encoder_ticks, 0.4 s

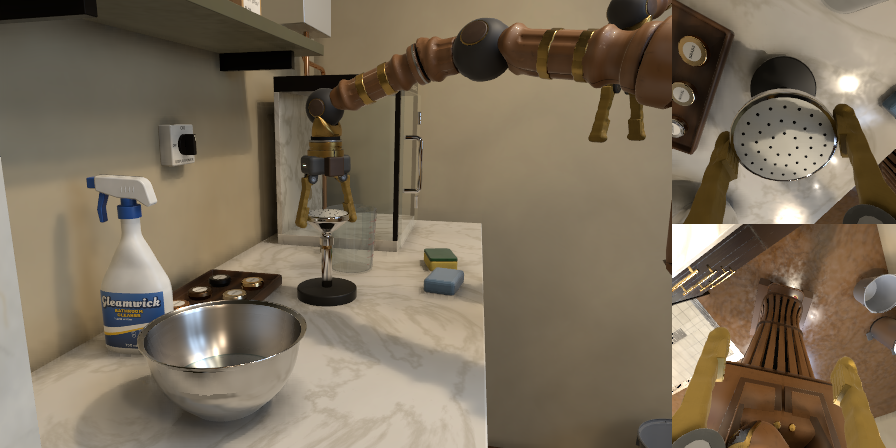R joints 135 6 75 111 130 69 -89, 296 38 320, 0 0 -100, 0 -100 0, 100. L joints 106 13 -34 41 33 -69 144, 596 470 160, 0 -1 -100, -3 -100 1, 92. Torso joints 529. Camera -249 924 349, 85 -48 -21, -49 -87 0
3584,2118,2902,3312,3531,2838,1038,100,3250,2190,1659,2515,2419,1260,3689,92,529

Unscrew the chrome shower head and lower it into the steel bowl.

3584,2115,2903,3310,3532,2839,1038,100,3236,2193,1648,2500,2430,1251,3794,80,529
